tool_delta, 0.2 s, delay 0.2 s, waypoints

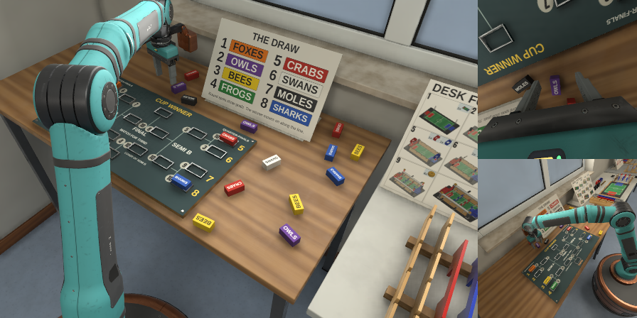R -248 685 1075, -1 100 -2, -72 0 70, 68. Camera 1556, 0 71 70, 100 0 0

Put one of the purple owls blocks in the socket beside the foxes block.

R463486517500497502500
